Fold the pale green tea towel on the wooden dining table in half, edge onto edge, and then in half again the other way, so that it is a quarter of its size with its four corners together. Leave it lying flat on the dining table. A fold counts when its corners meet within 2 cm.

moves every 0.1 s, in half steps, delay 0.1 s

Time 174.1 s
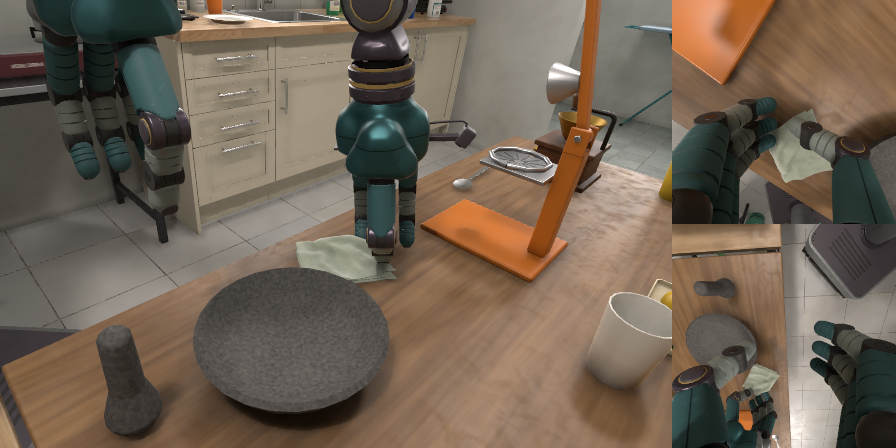C531 R447557365500600498433502574099t500435732i537562735m500562735r463562734e373404312 L525595394514599503487504401020t500524728i537475732m500476732r463472733e408479421

Lr500498501
Lm500499501
Lr500499501
hold
L496498503498500500500
L496498503496500501500t500502501
hold
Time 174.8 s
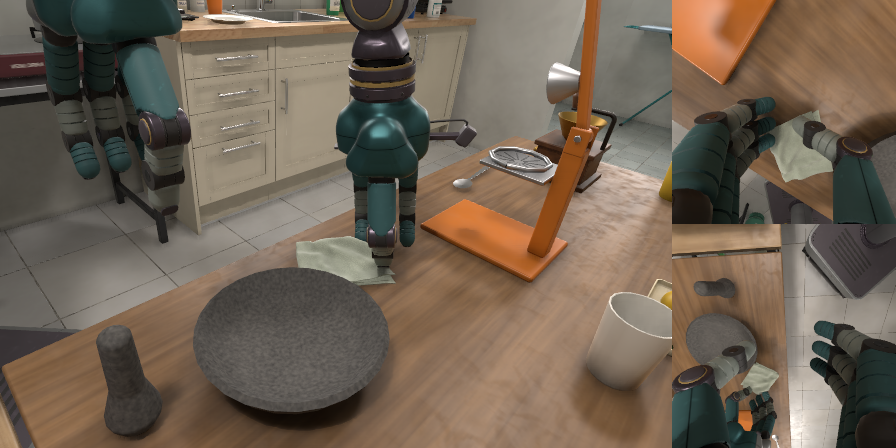C531 R447557365500600498433502574099t500435732i537562735m500562735r463562734e373404312 L525595394514599502487504401028t500530731i537474734m500473734r463471734e408479421

L494498503496500499500r500499501
L494498503
L495498505496502501500
L496498503496502501500
hold
